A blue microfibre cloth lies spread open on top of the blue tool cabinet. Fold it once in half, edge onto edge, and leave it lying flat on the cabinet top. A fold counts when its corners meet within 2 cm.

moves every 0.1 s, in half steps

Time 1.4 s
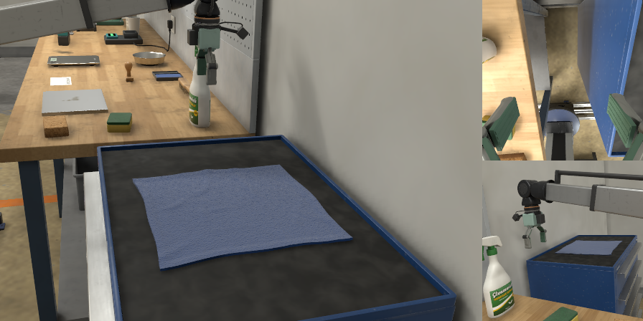C522 R482577577500600500528500404096e457525572

R500500500500500500460
R498500474500500500460
R497498432500500500460
R493496393
R493496377500500500460
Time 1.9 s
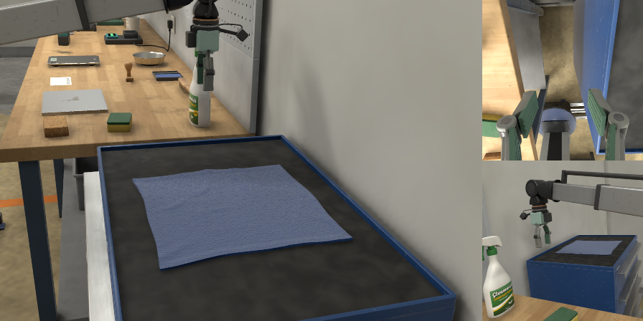C522 R481576564500600500527500404049e457525564

R491496375
R491496375
R491496373
R491496373
R491498373
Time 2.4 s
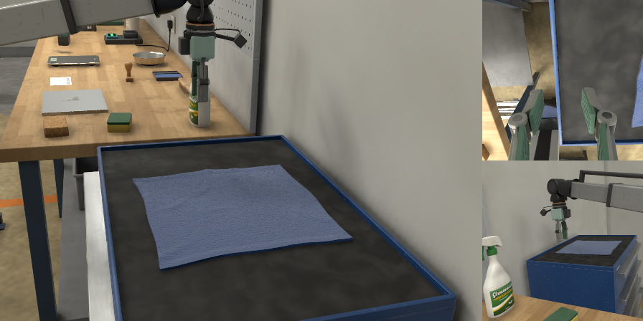C522 R480576537500600500528500404045e455524539

R491498373500498500500
R493498373
R493496375
R493496375
R491496375
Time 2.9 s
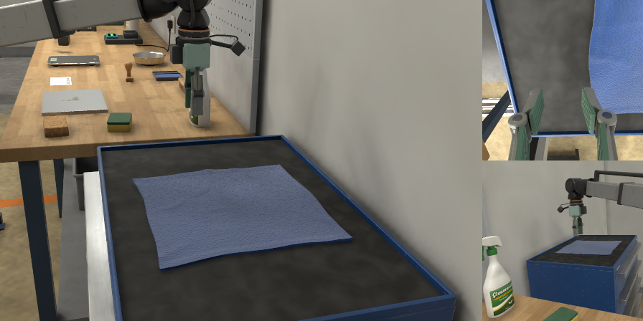C522 R478575510500600500528500404045e454523515

R491498373
R491498373
R493498373
R493498375
R493498375
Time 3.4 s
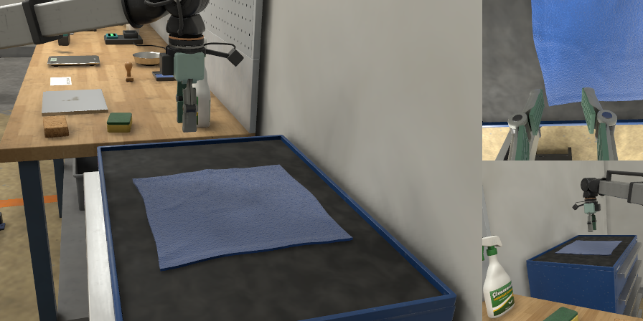C522 R477574482500600500528500404045e453523490

R491498375
R491500373
R491500373500498500500
R493500373
R493498375
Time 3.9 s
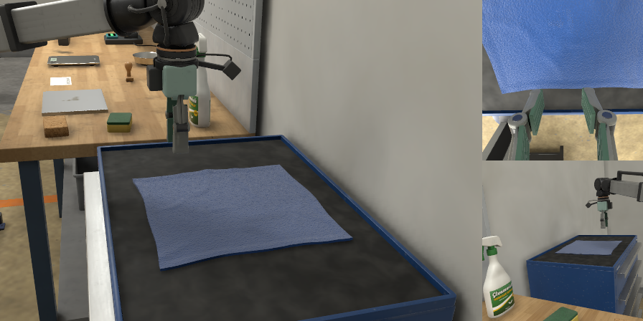C522 R475574454500600500529500404045e452522465

R493500375
R491500375
R491502375
R491502377
R493504393
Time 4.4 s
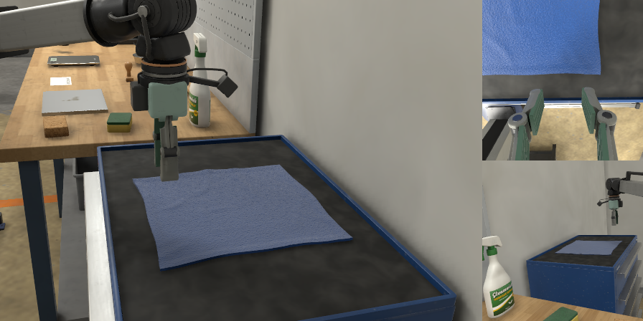C522 R473575427500600500529500404045e452522441

R496504418
R496504440500498500500
R497502460
R498502476
hold
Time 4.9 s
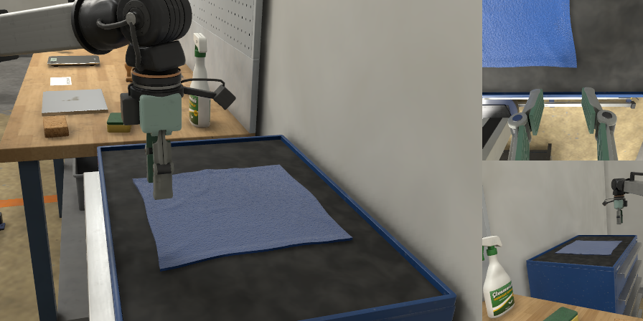C522 R473575416500600501530501405045e452523428

hold
hold
R504530494
R511560487
R513586483
R511590485
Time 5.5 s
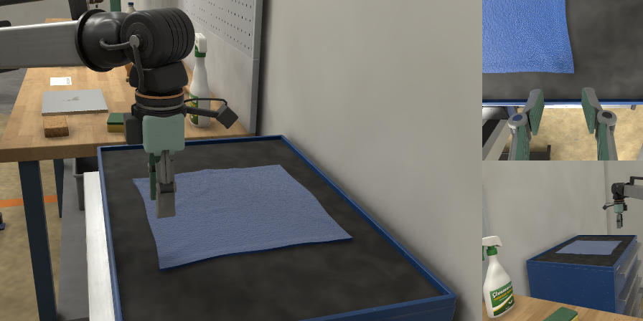C522 R474583414500600501530501405045e453530427

R507590488
R505588492498502500500
R504580494
R502566498
R502548498
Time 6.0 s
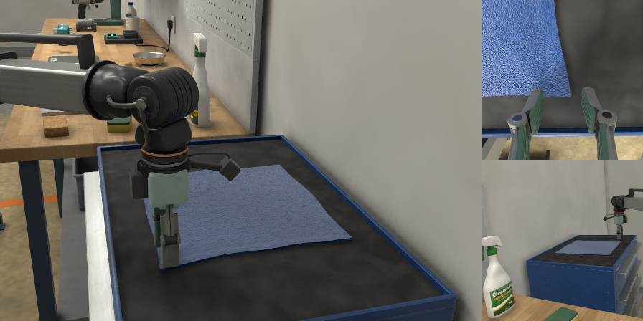C522 R476602412500600500529500404045e454547425

R500534500
R500518500
R500510500
hold
R500510498500500500500
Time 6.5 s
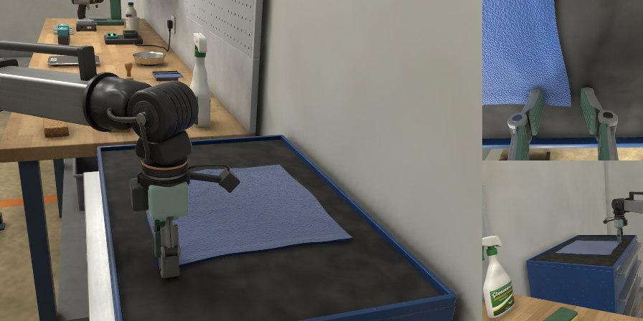C522 R475605413500600500529500404045e454550425

hold
R500510498500500500492
R500506502
R500504506498500500485
R499506508
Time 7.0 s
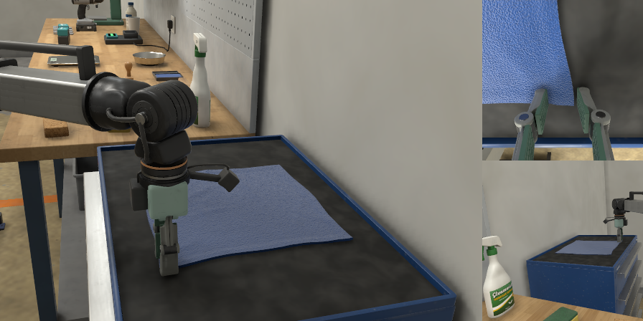C522 R475605413500600501529501404030e454549425

R499508510498500500490
R497508512
R497508510498500500490
R497508514498500500490
R497508514498500500494
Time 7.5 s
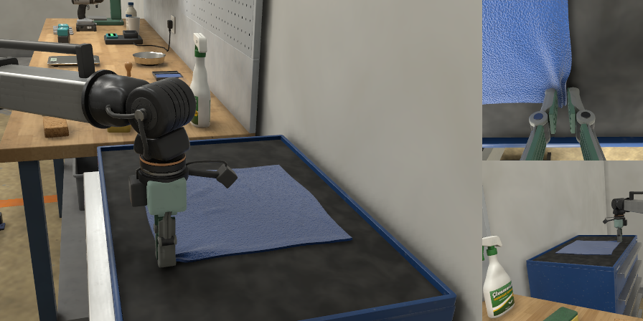C522 R475604415500600500530500404011e453549428

R497508514500500502494
hold
hold
hold
R500506502
R500500502500500500490
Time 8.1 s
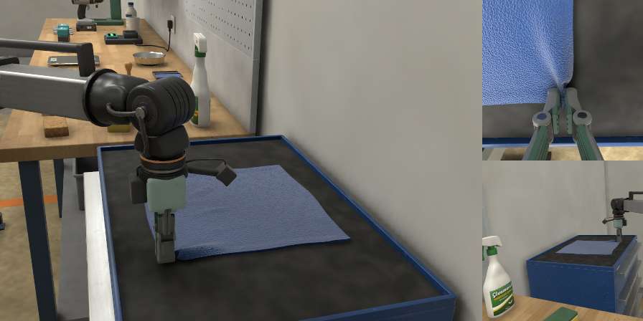C522 R474604417500600500529500404006e453549429

R497484508
R495464516
R490440529494500498500
R485424547488500497500
R477422569482500495500
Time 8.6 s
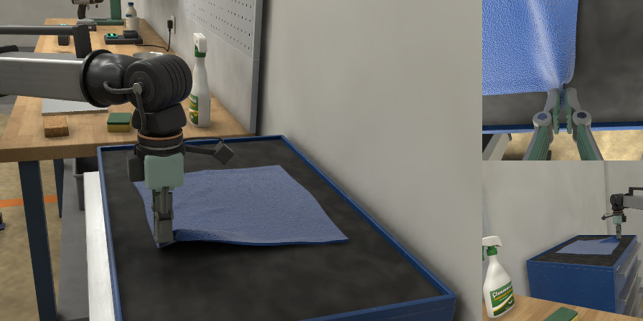C522 R473596421501600497529497404005e450542435

R472428584476500494500
R467436594474500492500
R467442600472498492500
R467446604472500492500
R467454606472500492500
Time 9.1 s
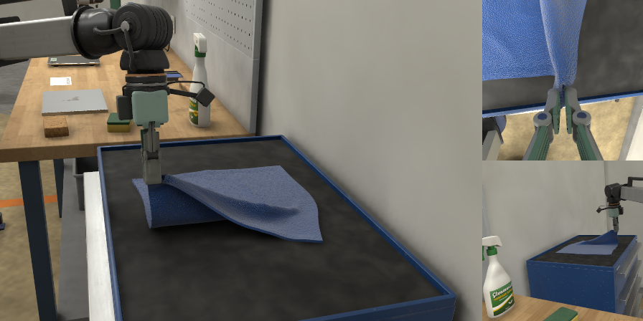C522 R466582441507597479529478407005e440531463

R466466610472500492500
R467482606476500492500
R475492574484500495500
hold
hold
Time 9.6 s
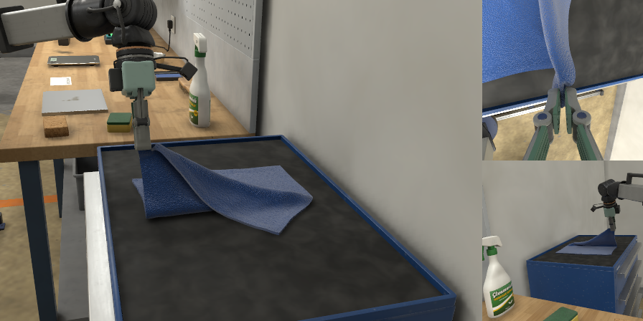C522 R460577460511593464527462412005e430529488

hold
hold
R500500502
hold
hold
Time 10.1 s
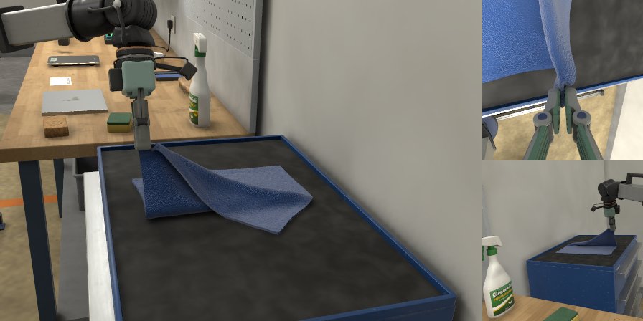C522 R460577460511593464527463411005e430529488

R500500500498500500500
hold
hold
hold
R488516535492500497500
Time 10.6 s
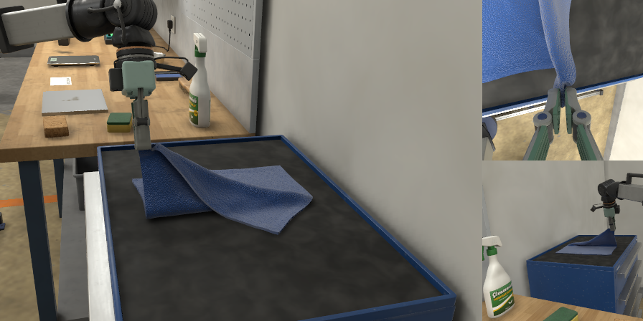C522 R460577460511592464527462412005e430529488

R477536569484500495500
R470560590476500492500
R470574584474500492500
R475584564474500492500
R483586547478500494500
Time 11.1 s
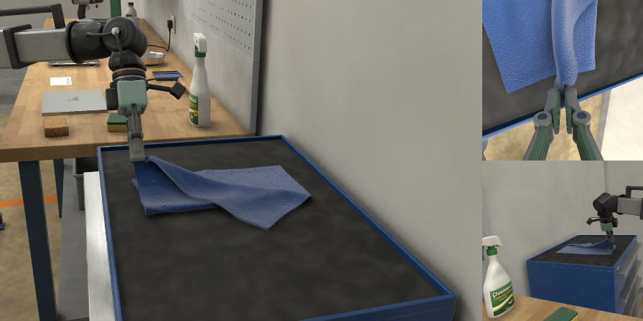C522 R454591477516584449525446419005e421544508

R490576529
R495562516494500498525
R498538504
R500516498500500500500
R503498490
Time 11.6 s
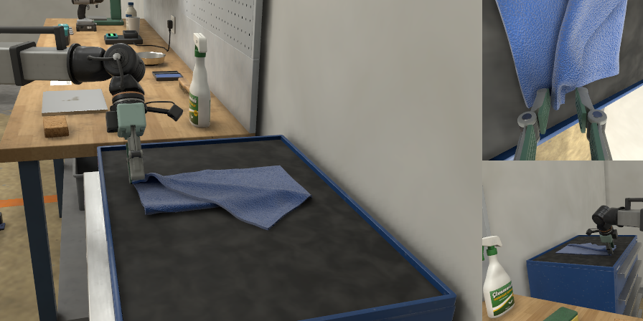C522 R453601479517582445524442422030e418556514

R505488484
R503490484
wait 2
R500500500
hold
R502498502
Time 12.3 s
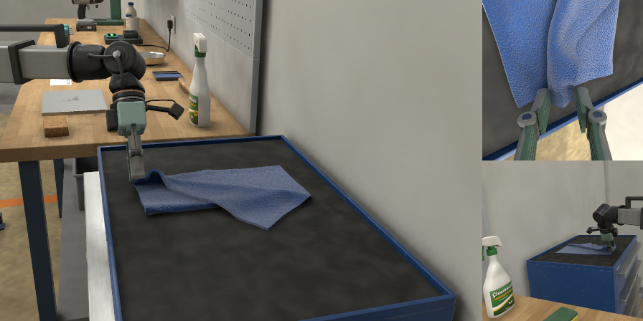C522 R453600477517582445524443422030e419554512

R502482504502502500500
R503466508504506500500
R512454507510514499500
R522450502516522497515
R537452491522530496500
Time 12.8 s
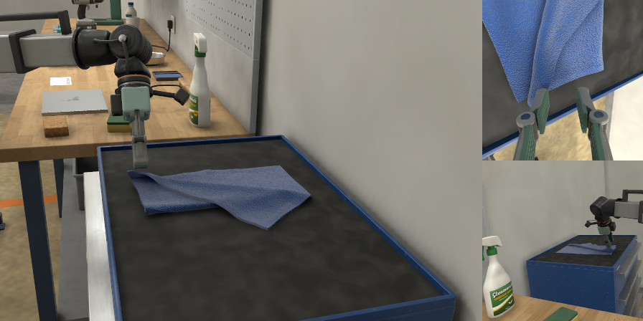C522 R456592478513585450516448416039e423547511

R550456479524534496500
R564462468526536496500
R575468461526536498500
R584476452526536498500
R590482448526536496500
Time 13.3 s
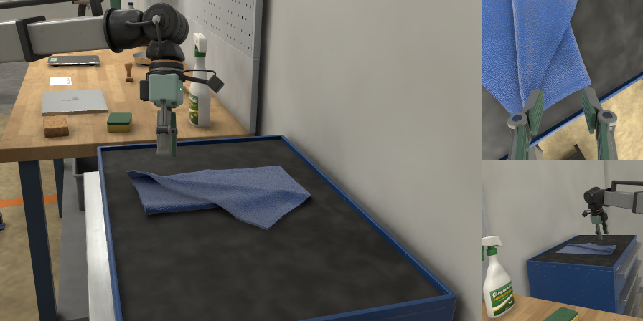C522 R471584471503594465491465407045e442536498

R594492442526536496500
R597498439526536496500
R599506437526536496500
R599510437526536496500
R597516439526536496500
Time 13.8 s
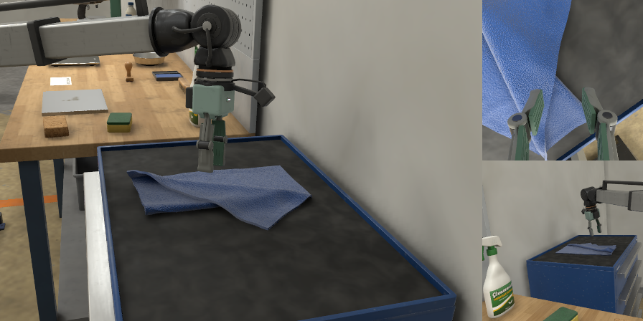C522 R492585458499599484464485408045e467532476

R592520442526534496500
R586526444524532496500
R580530447520528495500
R569538455514518497500
R557542462
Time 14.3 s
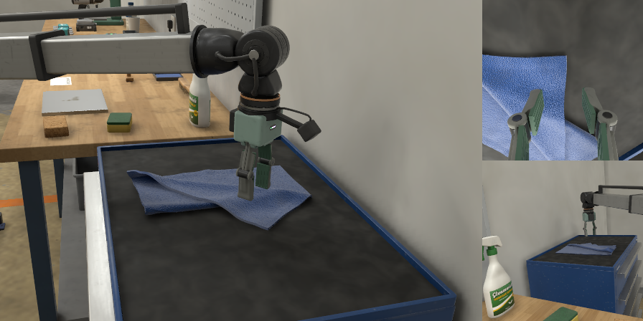C522 R510591446500600500446500416045e486536456

R536532476
hold
hold
R500500500
hold
R500504500
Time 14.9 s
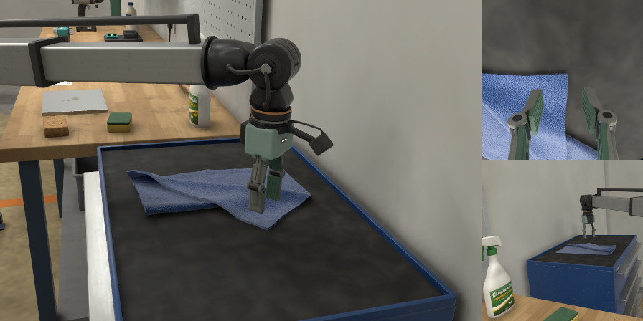C522 R513594444500600500446500416045e490540453

R500522500
R502544500
R502554500500498500500
R502550500
R500536500
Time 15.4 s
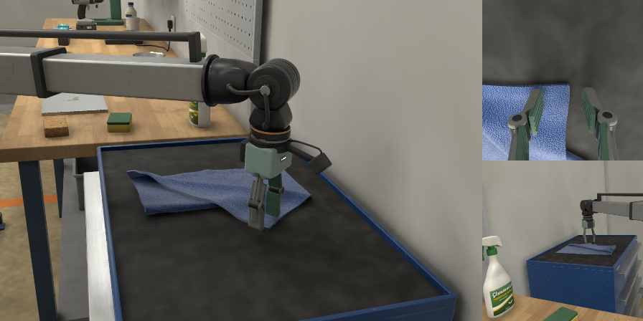C522 R514603444500600500446500416045e490547453

R500524500500500500492
R502514502
R506506506500500500484
R505508508
R507508509498500500490
